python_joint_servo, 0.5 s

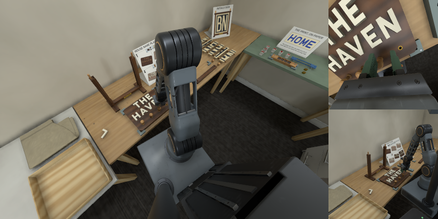R joints 12 22 141 -1 2 -2, 390 -70 837, 27 -6 -96, -16 -99 1, 34. Torso joints 486. Base. Head -31 60. Camera -3 132 1497, 43 -26 -87, -52 -86 0
arm.servo_j([0.210, 0.378, 2.454, -0.011, 0.035, -0.037])
arm.gripper.move(0.034)
torso.move(0.486)
base.move(0.000, 0.000, 0.000)
head.move(-0.544, 1.048)

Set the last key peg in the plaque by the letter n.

arm.servo_j([0.304, 0.515, 2.319, 0.023, -0.263, -0.610])
arm.gripper.move(0.039)
